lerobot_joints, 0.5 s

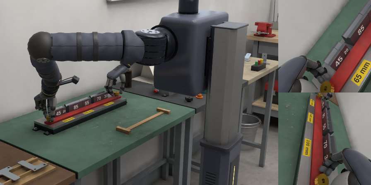R joints 81 55 -106 91 110 -35 -42, 541 -228 62, 0 0 -100, 46 89 0, 35, tips 15 22 125, 24 72 126, 6 71 125, -10 40 66, -22 39 59. L joints 95 47 -127 100 52 -28 55, 565 200 62, -1 0 -100, -90 44 1, 35, tips 15 -22 124, 24 -72 126, 6 -72 126, -10 -41 66, -21 -40 59. Torso joints 770. Base. Camera -629 1330 689, 53 -79 -31, -83 -56 1
{"right_j1.pos": 80.6, "right_j2.pos": 55.3, "right_j3.pos": -105.8, "right_j4.pos": 91.0, "right_j5.pos": 110.0, "right_j6.pos": -35.3, "right_j7.pos": -42.5, "right_grip.pos": 36, "right_thumb_x.pos": 15.0, "right_thumb_y.pos": 21.9, "right_thumb_z.pos": 124.7, "right_index_x.pos": 24.2, "right_index_y.pos": 71.6, "right_index_z.pos": 125.6, "right_middle_x.pos": 6.5, "right_middle_y.pos": 71.4, "right_middle_z.pos": 125.4, "right_ring_x.pos": -9.9, "right_ring_y.pos": 39.9, "right_ring_z.pos": 66.0, "right_little_x.pos": -21.6, "right_little_y.pos": 38.8, "right_little_z.pos": 59.4, "left_j1.pos": 94.9, "left_j2.pos": 46.6, "left_j3.pos": -126.9, "left_j4.pos": 100.2, "left_j5.pos": 51.9, "left_j6.pos": -27.8, "left_j7.pos": 54.7, "left_grip.pos": 37, "left_thumb_x.pos": 15.4, "left_thumb_y.pos": -21.7, "left_thumb_z.pos": 124.3, "left_index_x.pos": 24.3, "left_index_y.pos": -72.0, "left_index_z.pos": 125.6, "left_middle_x.pos": 6.5, "left_middle_y.pos": -71.5, "left_middle_z.pos": 125.8, "left_ring_x.pos": -9.7, "left_ring_y.pos": -40.6, "left_ring_z.pos": 65.9, "left_little_x.pos": -21.5, "left_little_y.pos": -39.5, "left_little_z.pos": 59.0, "t1.pos": 770.2, "forward.pos": 0.0, "left.pos": 0.0, "turn_left.pos": 0.0}

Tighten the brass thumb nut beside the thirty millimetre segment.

{"right_j1.pos": 74.8, "right_j2.pos": 42.6, "right_j3.pos": -95.0, "right_j4.pos": 67.6, "right_j5.pos": 124.5, "right_j6.pos": -71.5, "right_j7.pos": -96.2, "right_grip.pos": 36, "right_thumb_x.pos": 14.8, "right_thumb_y.pos": 21.9, "right_thumb_z.pos": 124.7, "right_index_x.pos": 24.2, "right_index_y.pos": 71.7, "right_index_z.pos": 125.6, "right_middle_x.pos": 6.6, "right_middle_y.pos": 72.1, "right_middle_z.pos": 125.5, "right_ring_x.pos": -9.9, "right_ring_y.pos": 39.9, "right_ring_z.pos": 66.1, "right_little_x.pos": -21.4, "right_little_y.pos": 38.8, "right_little_z.pos": 59.5, "left_j1.pos": 83.2, "left_j2.pos": 40.6, "left_j3.pos": -111.4, "left_j4.pos": 102.8, "left_j5.pos": 38.8, "left_j6.pos": -69.3, "left_j7.pos": 101.8, "left_grip.pos": 36, "left_thumb_x.pos": 15.3, "left_thumb_y.pos": -21.8, "left_thumb_z.pos": 124.3, "left_index_x.pos": 24.3, "left_index_y.pos": -72.0, "left_index_z.pos": 125.5, "left_middle_x.pos": 6.5, "left_middle_y.pos": -71.7, "left_middle_z.pos": 125.8, "left_ring_x.pos": -9.8, "left_ring_y.pos": -40.4, "left_ring_z.pos": 65.3, "left_little_x.pos": -21.2, "left_little_y.pos": -39.4, "left_little_z.pos": 58.2, "t1.pos": 774.2, "forward.pos": 0.2, "left.pos": 0.0, "turn_left.pos": 0.0}
